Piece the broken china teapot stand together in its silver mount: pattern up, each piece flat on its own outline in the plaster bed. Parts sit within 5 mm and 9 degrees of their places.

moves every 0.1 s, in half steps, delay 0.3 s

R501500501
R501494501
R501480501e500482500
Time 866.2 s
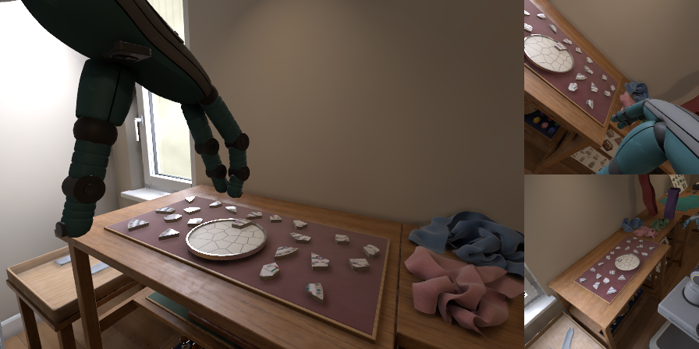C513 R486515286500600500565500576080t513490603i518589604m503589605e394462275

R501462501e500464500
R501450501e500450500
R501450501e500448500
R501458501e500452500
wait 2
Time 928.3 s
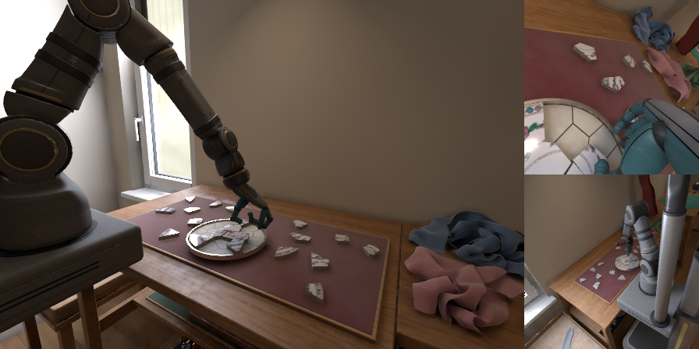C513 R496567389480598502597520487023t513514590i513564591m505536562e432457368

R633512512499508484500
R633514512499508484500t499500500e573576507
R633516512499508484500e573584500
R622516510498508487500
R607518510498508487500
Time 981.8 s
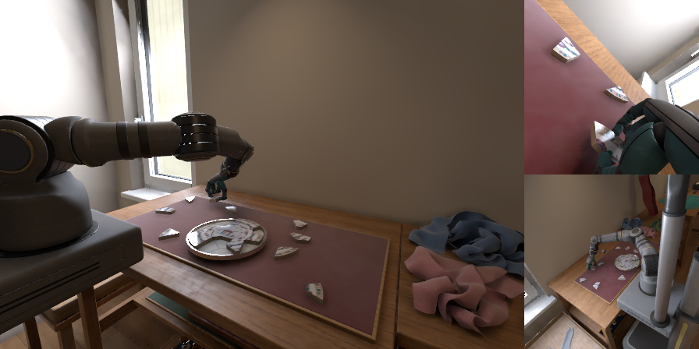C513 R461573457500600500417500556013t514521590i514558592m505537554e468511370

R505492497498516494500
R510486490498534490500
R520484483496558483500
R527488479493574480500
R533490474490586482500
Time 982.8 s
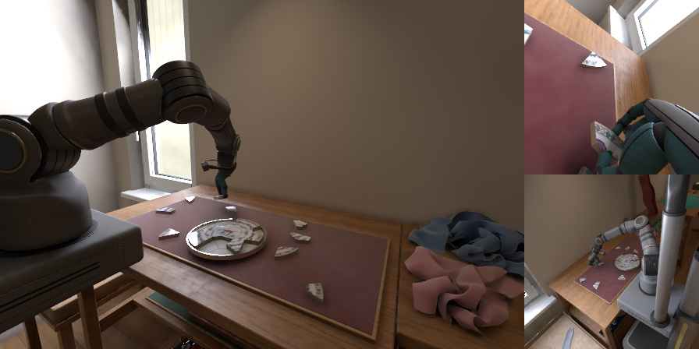C513 R469569452511599488469515594014t514521590i514558592m505538553e466491362

R552494445500596503500e436432520
R552494442502594503500e439442521
R553496436504592502500e444452517
R553498429506588501500
R553500422509584499500
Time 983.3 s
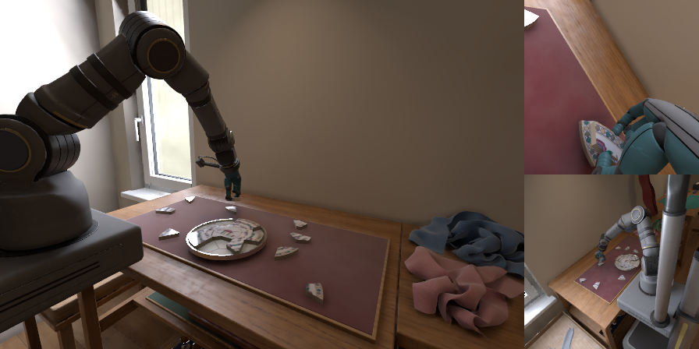C513 R479568440498598480540519590014t514521590i514558592m505538553e453472364

R549502417509580496500
R548500415510574493500
R547500411510566490500
R545500407509558489500
R541500405508552487500e478488500
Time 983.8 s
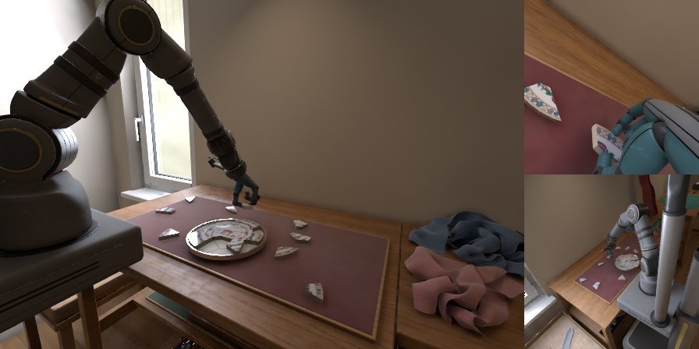C513 R490568423488599491587514548013t514521590i514558591m505538553e442463368

R535498410505542487500e487490495
R529500419504532485500e493494490
R521512436502520489500
R515522455501512492500
R509522474499506496500
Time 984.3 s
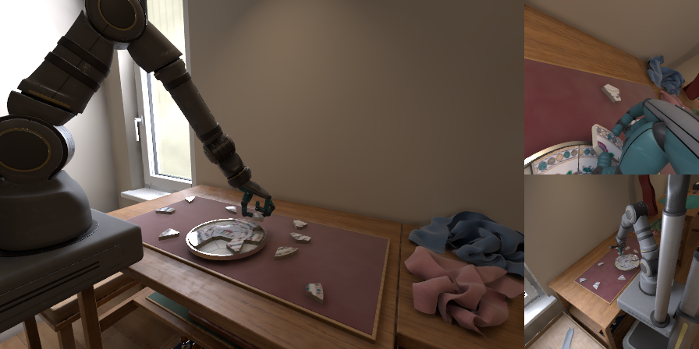C513 R499568403496600501599504510013t514521591i514558591m505538553e436459369

hold
hold
hold
hold
R501500504506498501500
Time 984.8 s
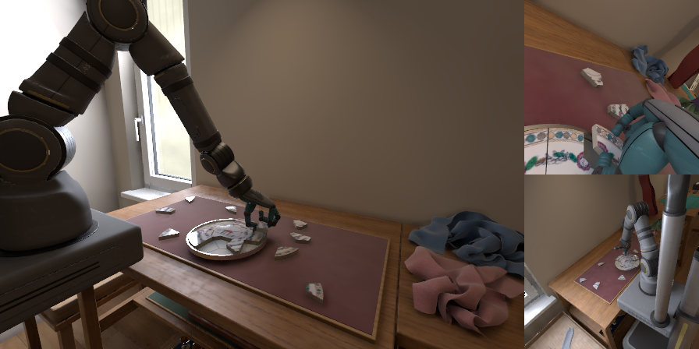C513 R502571395501600502600499502013t514521591i514558591m505538553e438460368

R501502504510496500500
R500508503510496500500
R498512501
R491510501
R486506500
R487502499
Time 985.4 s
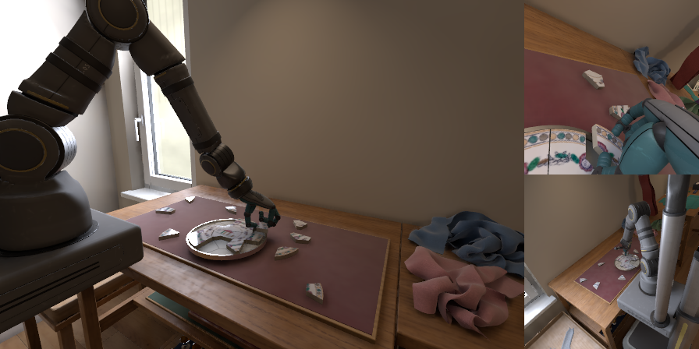C513 R502572396501600506600499504013t514521591i514558591m505538553e439460366

R491500497500500503500
R496502498500500510500
R498504497498500521500
R502504499498500526500t500505499i501495498
R505500504t500502500i500498499
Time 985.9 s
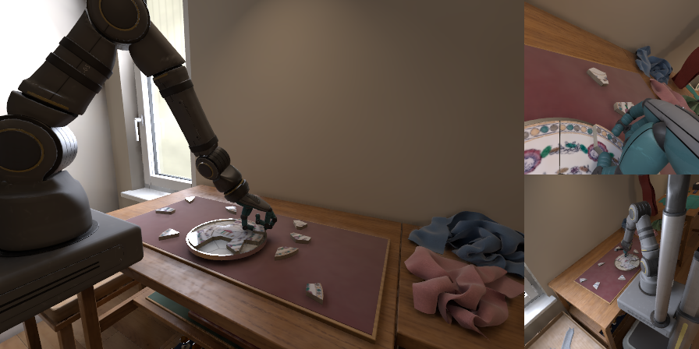C513 R499573396500600507600500505013t514522591i514558591m505538553e439460365

R506496505t500499500i500500499
R505496504501500502500t500498500i500501500
Rt500498500i500502500
Rt500497500i500503500
Rt500497500m500500501
